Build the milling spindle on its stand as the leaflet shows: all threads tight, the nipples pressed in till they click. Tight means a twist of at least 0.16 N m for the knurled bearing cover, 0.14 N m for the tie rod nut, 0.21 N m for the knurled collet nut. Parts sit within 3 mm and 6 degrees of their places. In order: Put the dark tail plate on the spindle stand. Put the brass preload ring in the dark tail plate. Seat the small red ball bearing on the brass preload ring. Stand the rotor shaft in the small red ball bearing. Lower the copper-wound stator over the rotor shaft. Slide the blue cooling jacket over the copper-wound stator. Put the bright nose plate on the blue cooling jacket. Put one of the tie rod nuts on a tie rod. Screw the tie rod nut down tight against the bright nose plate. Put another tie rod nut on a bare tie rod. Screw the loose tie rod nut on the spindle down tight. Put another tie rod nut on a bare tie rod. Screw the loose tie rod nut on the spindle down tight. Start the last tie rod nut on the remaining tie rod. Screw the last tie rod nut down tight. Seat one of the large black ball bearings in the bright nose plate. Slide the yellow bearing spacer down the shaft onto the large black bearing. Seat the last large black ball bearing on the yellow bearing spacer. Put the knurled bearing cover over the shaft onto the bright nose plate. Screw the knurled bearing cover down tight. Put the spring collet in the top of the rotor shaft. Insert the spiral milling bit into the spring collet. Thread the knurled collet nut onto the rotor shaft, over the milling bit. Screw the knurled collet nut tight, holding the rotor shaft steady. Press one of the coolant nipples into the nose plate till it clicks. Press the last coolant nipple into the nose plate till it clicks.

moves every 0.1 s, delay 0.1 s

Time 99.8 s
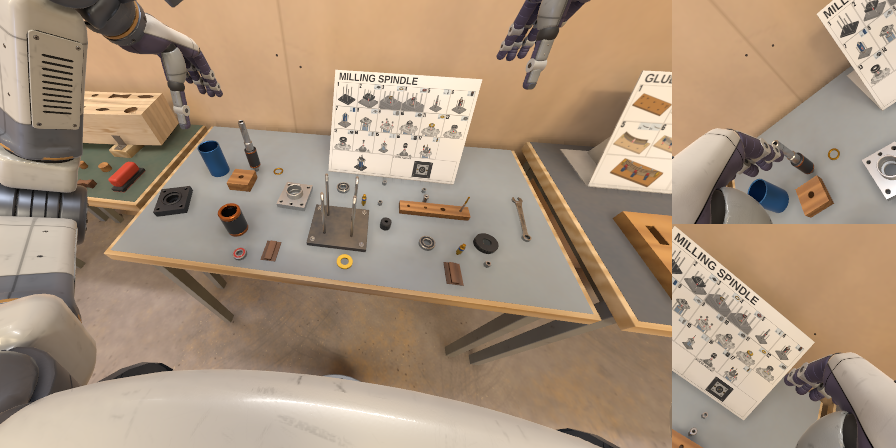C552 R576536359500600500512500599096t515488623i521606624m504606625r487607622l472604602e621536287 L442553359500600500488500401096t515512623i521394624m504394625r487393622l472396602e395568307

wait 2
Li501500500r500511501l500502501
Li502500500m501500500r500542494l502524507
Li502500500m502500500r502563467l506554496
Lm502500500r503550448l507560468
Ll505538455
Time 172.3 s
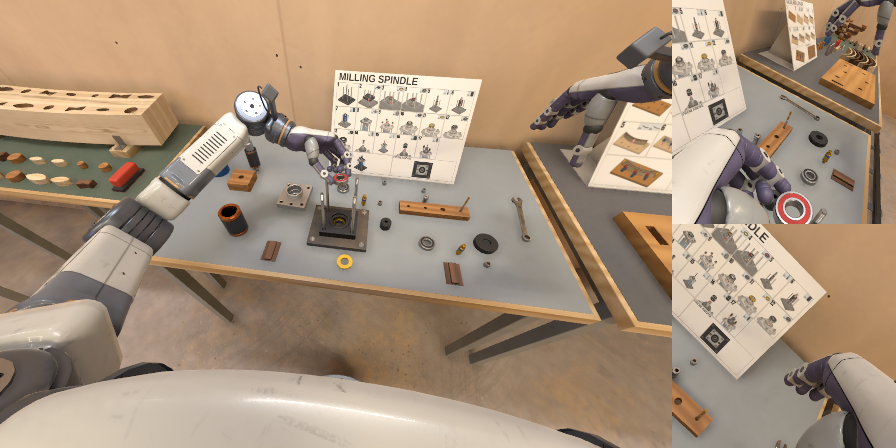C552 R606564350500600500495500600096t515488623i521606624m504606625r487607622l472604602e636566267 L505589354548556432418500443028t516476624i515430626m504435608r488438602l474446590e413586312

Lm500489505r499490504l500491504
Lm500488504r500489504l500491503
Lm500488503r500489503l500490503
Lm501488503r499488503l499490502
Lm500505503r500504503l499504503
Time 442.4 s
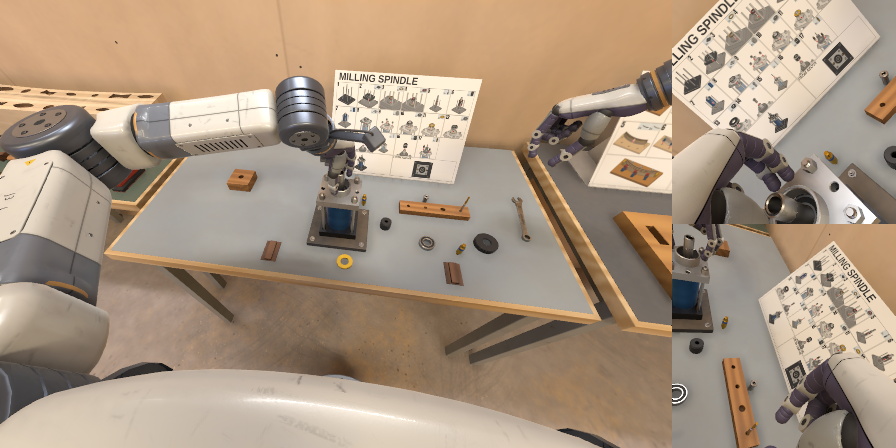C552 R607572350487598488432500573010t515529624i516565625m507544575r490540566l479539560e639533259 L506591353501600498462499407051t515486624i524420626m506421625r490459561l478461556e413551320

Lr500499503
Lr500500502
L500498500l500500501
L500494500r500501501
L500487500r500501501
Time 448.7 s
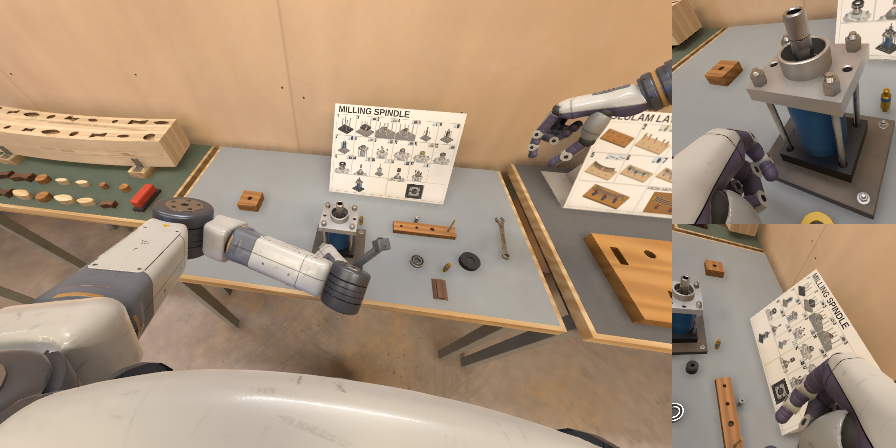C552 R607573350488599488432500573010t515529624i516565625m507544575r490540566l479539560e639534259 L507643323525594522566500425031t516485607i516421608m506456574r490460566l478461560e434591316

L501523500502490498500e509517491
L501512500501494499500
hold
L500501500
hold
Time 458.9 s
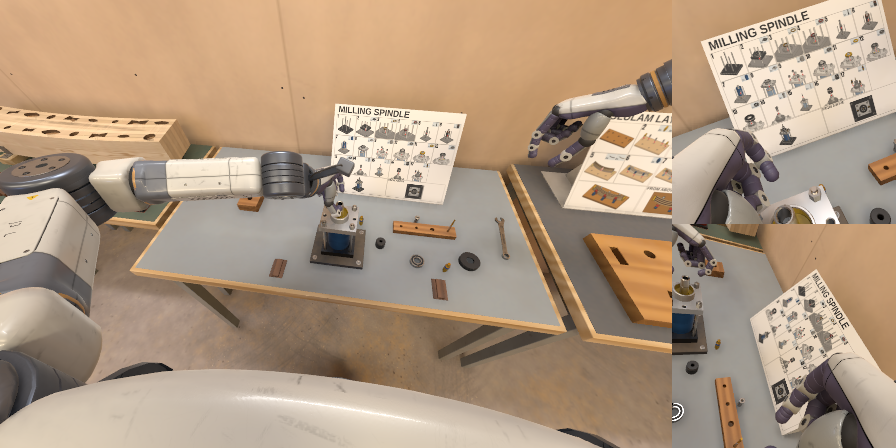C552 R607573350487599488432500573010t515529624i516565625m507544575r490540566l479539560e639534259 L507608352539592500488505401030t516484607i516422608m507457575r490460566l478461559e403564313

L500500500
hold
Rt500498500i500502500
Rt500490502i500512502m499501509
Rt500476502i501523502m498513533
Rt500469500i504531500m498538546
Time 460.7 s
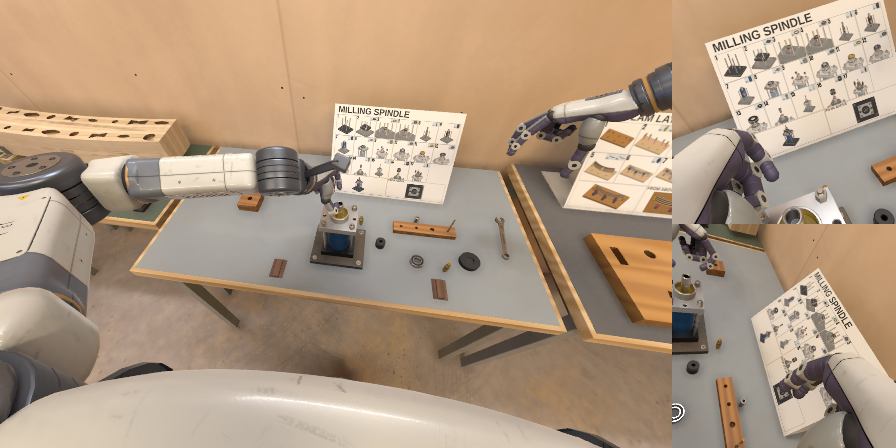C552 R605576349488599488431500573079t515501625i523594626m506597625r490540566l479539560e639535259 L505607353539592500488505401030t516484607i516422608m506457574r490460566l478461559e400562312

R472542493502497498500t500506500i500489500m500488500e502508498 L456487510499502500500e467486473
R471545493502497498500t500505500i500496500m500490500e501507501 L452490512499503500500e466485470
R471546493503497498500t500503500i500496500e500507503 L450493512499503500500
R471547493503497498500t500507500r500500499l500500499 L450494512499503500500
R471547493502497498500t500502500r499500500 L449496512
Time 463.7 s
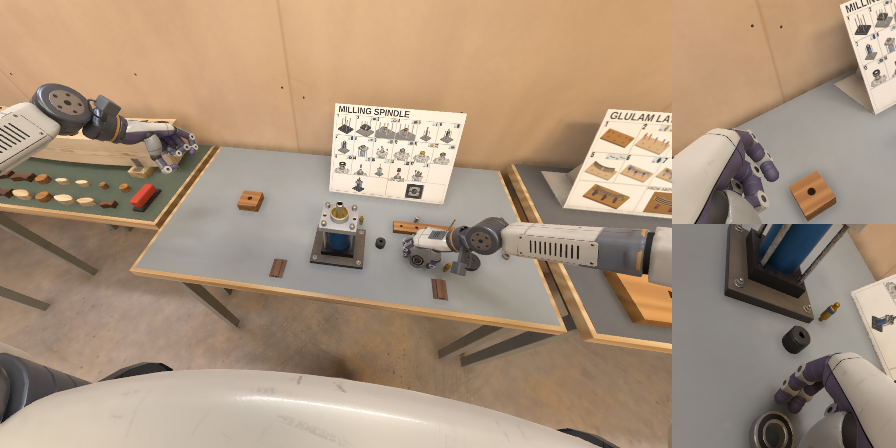C552 R565657339500600500420500561053t515512625i523581625m506581625r490540567l479539559e630560278 L408597374537592488471500404030t516484607i516422608m506457574r490460566l478461559e371553276

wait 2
Rt500505500i500495500m500495500
hold
Rt500505500i500495500m500495500
Rt500504500i500495500m500495500
Rt500504500i500495500m500495500
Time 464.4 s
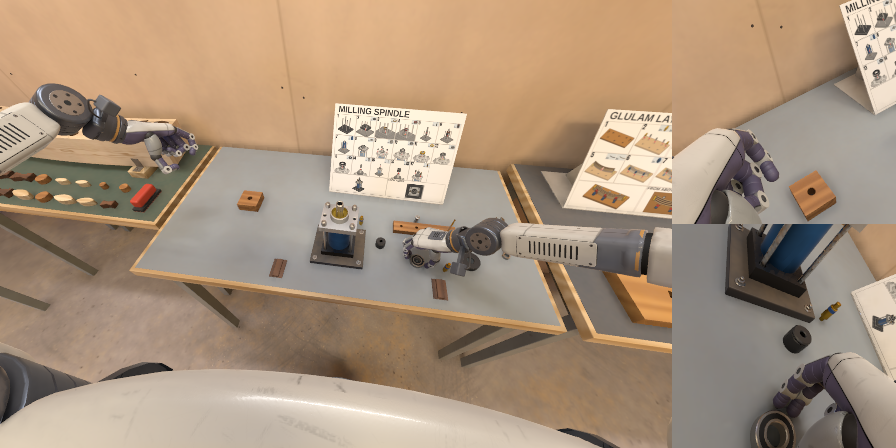C552 R565658339500600500420500561044t515517625i523576625m506576625r490540567l479539559e630560278 L408597374537592488471500404030t516484607i516422608m506457574r490460566l478461559e371553276

Rt500504500i500495500m500495500
Rt500505500i500495500m500495500
Rt500503500i500499500m500499500r500500499
Rt500507498i500498499m500498499r500500498l500500499
Rt501512497i500496498m500497498r500500497l500500497
Rt501512497i499494498m500495498r500500497
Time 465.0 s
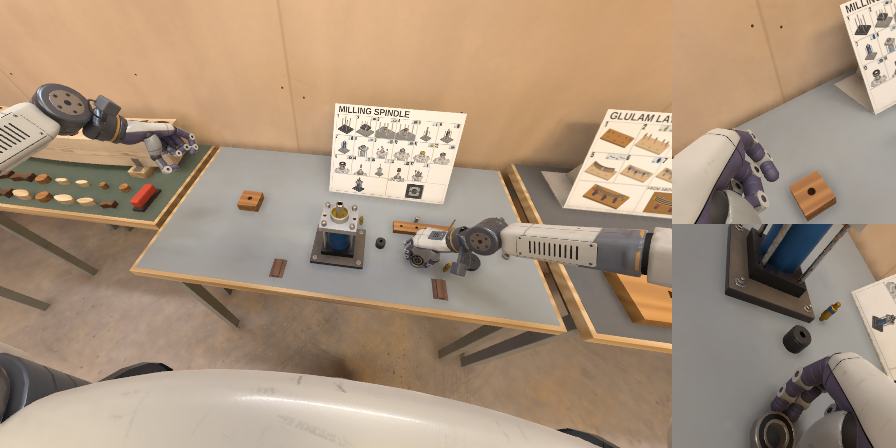C552 R565658339500600500420500561037t515520625i524572626m506572625r490540566l479539559e630560278 L408597374537592488471500404030t516484607i516422608m506457574r490460566l478461559e371553276

Rm500494498r500500497l501501498
Rt501511498r500500497l501501498
Rr500500497l501501498
Ri500494499r500500497l500500498
hold
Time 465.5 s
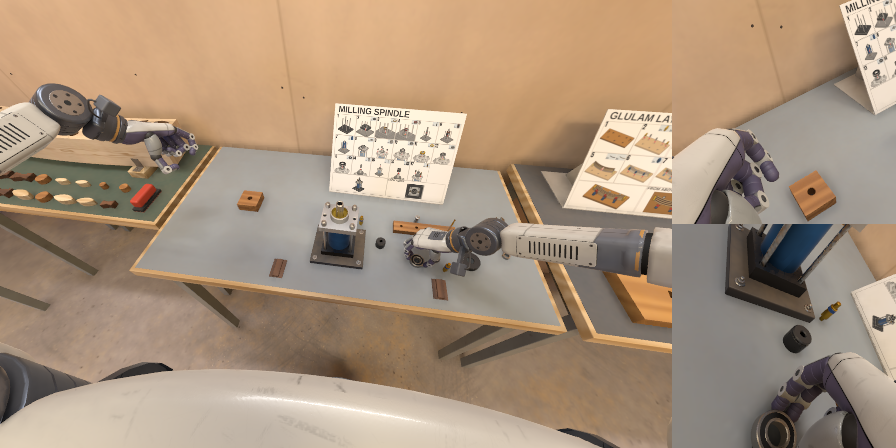C552 R565658339500600500420500561035t515521624i523572625m506572625r490540561l479541555e630560278 L408597374537592488471500404030t516484607i516422608m506457574r490460566l478461559e371553276

Rr500501497l500500498
hold
R500499500
R500497500r500501499l500501499
R500493500
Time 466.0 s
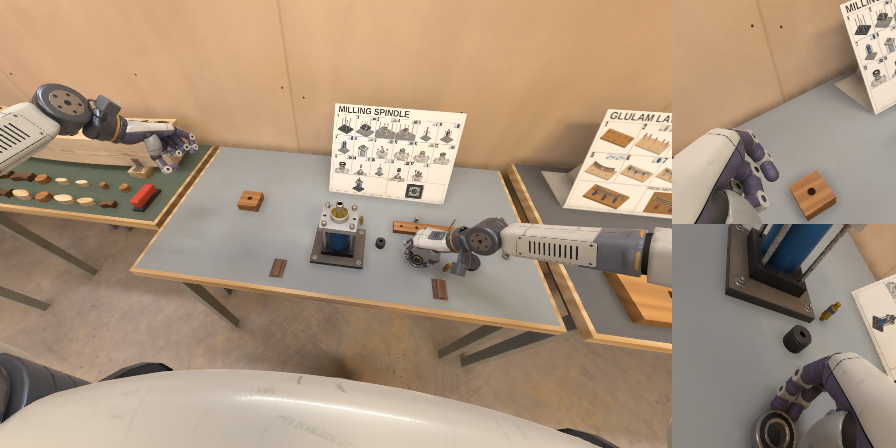C552 R565658339500600500420500561035t515521624i524571625m506572625r490541557l479541552e630560278 L408597374537592488471500404030t516484607i516422608m506457574r490460566l478461559e371553276

R500485500e505497493
R500479500r499501499l500500499
R500479499
R500483500
R500491500
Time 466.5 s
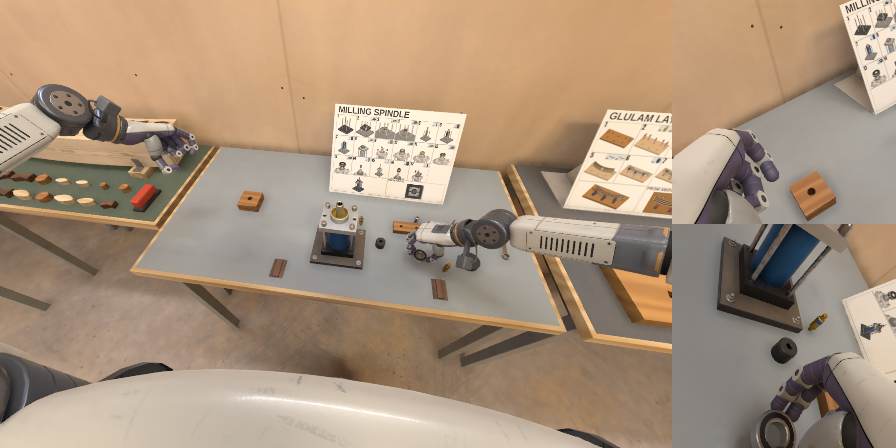C552 R565650339500600500420500561035t515521624i524571625m506572625r490542556l478541551e632558276 L408598374537592488471500404030t516484607i516422608m506457574r490460566l478461559e371553276

hold
R500499500
hold
hold
hold
R496493501
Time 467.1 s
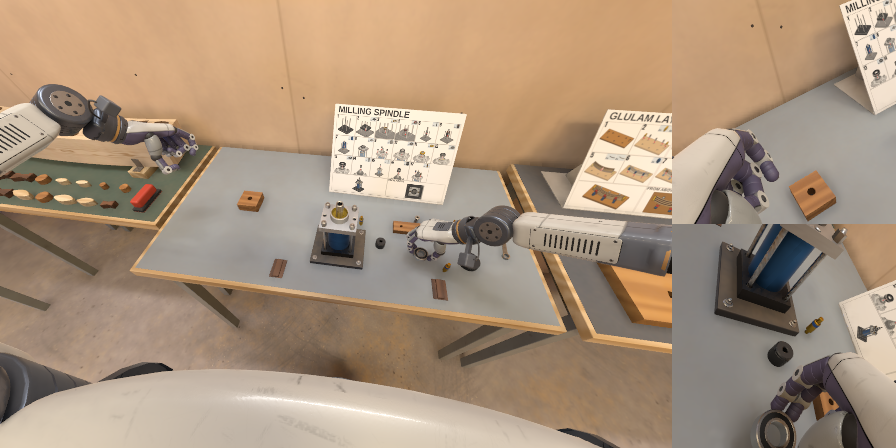C552 R565648339500600500420500561035t515521624i524571625m506572625r490542556l478541551e633557275 L408598374537592488471500404030t516484607i516422608m506457574r490460566l478461559e371553276

R490484502
R481473505500502500500
R473466506500505500500
R465462508500508499500
R461461509500511499500
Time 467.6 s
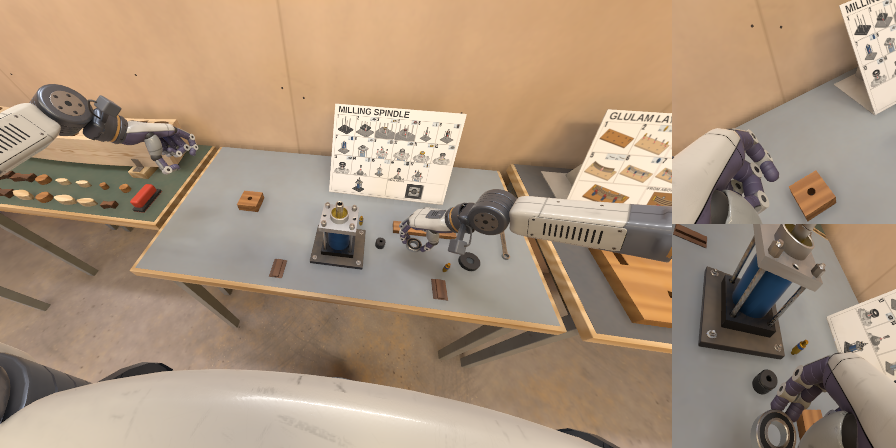C552 R556636341500600500423500564035t515521624i524571625m506572625r490542556l478541551e631552277 L408598374537592488471500404030t516484607i516422608m506457574r490460566l478461559e371553276

R458463510500514500500
R456464511500515501500e477489526
R455466511501515500500e472489529
R454467511501515500500e468488530
R453470510500515500500e465490530
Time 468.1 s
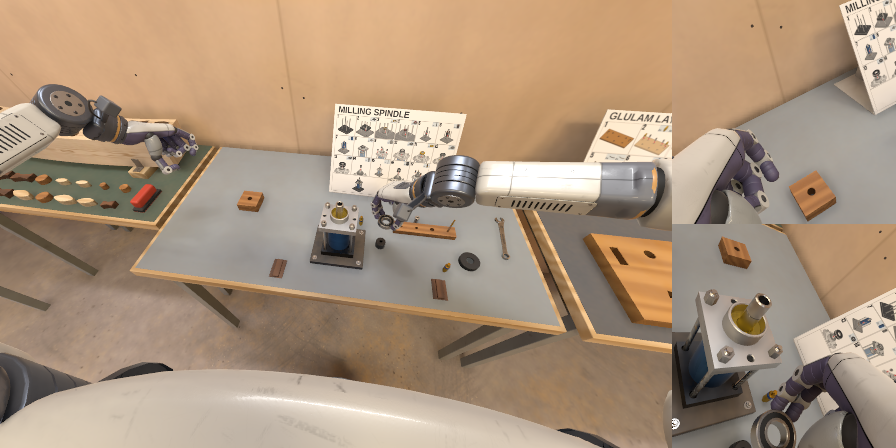C552 R533617346500600501441500581035t515521624i524571625m506572625r490542556l478541551e621545289 L408598374537592488471500404030t516484607i516422608m506457574r490460566l478461559e371553276

R453471511500514500500e459487530
R454478510500512500500e459489527
R457484510501509500500e458493524
R467493508500505500500e468498517
R479499505500502500500e480500510
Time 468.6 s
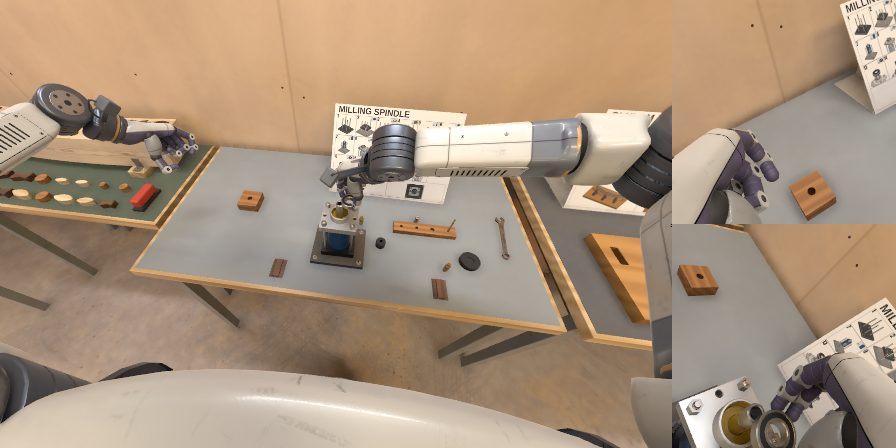C552 R510605352501600501460499592035t515521624i524571625m506572625r490542556l478541551e600540304 L408598374537592488471500404030t516484607i516422608m506457574r490460566l478461559e371553276

R490501502e489500505
hold
hold
hold
R500502499500500501500
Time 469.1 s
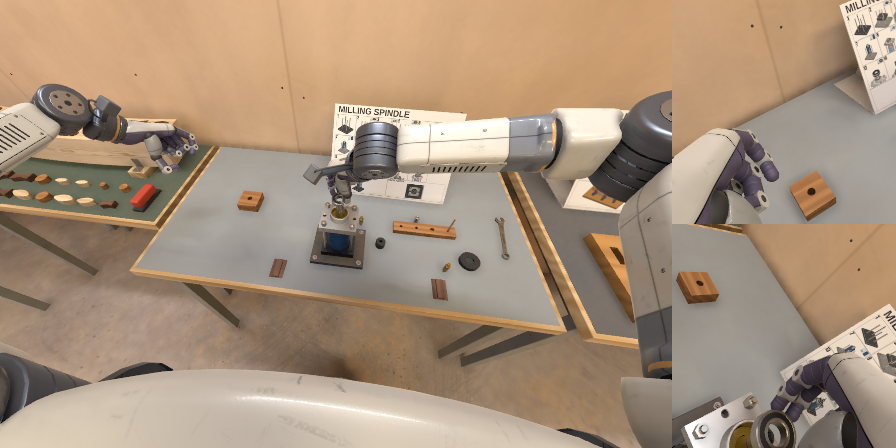C552 R506606353501600501461500592035t515521624i524571625m506572625r490542556l478541551e594539307 L408598374537592488471500404030t516484607i516422608m506457574r490460566l478461559e371553276

R500505499
R500507499
R500509500
R500514500
R500518500
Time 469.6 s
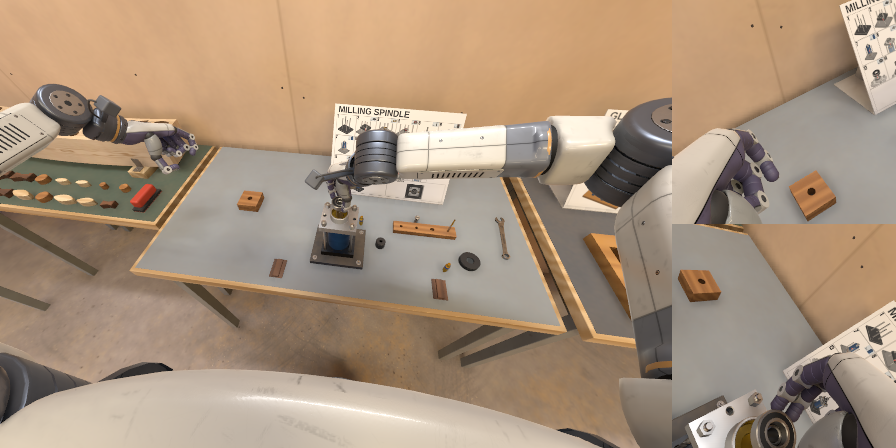C552 R506609352500600501461499592035t515521624i524571625m506572625r490542556l478541551e595541307 L408598374537592488471500404030t516484607i516422608m506457574r490460566l478461559e371553276

R500517500
R500512500
R500508500
R500505500
hold
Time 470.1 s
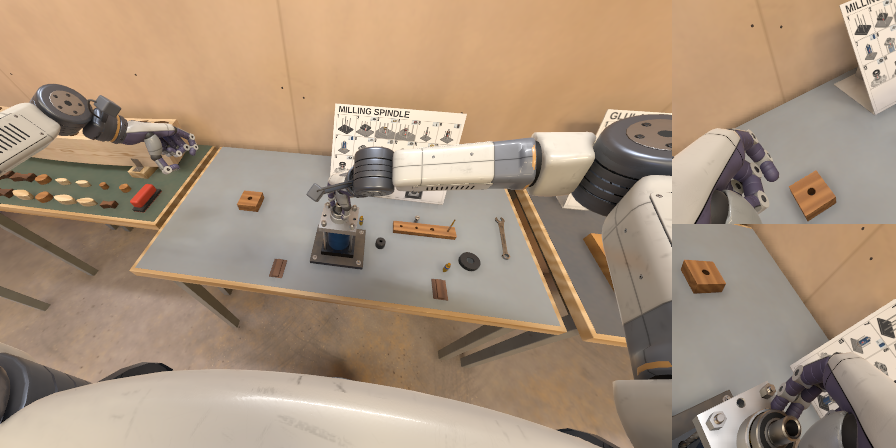C552 R506616352500600501461499592035t515521624i524571625m506572625r490542556l478541551e594546307 L408598374537592488471500404030t516484607i516422608m506457574r490460566l478461559e371553276

hold
hold
Rt501506500i499497500m500497500
Rt500501500i500500501m500500501
Rt500498500i500502500m500502500
Rt500496500i500504500m500505500
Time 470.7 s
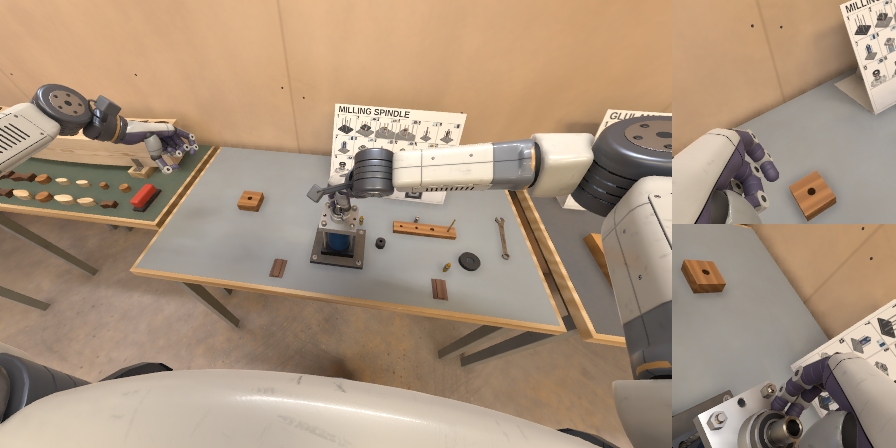C552 R506616352500600501461499592036t515520625i524572625m506571625r490542556l478541551e594547308 L408598374537592488471500404030t516484607i516422608m506457574r490460566l478461559e371553276

Rt500495499i500507499m500507500r500499502l500499501
R500501500t500495500i500506500m500507501r501497503l501497503
Rt500498500r500499506l501498505
R500500500m500501500r500500504l501499503
Rr500500503l500500502
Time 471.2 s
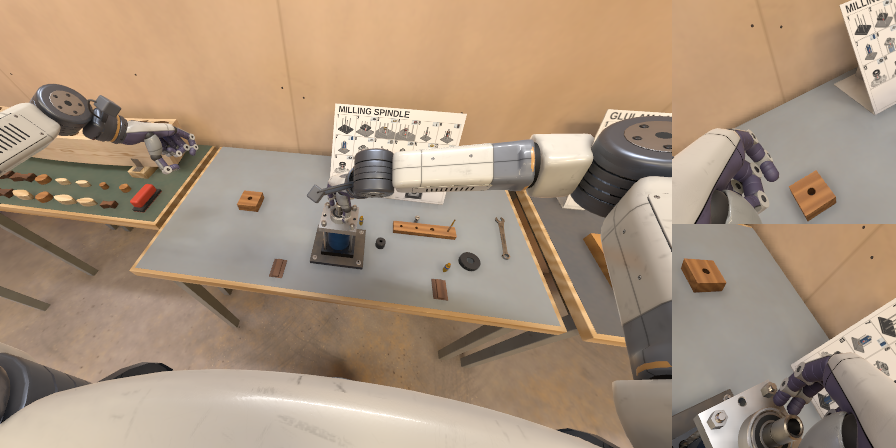C552 R506616352500600501461499592050t515514624i524579625m506579625r490540560l479539554e594547307 L408598374537592488471500404030t516484607i516422608m506457574r490460566l478461559e371553276

Rr500500502l500501503
Rr500500502
Rr500500502l500500503
R500498500r500500502
R500494500r500500502
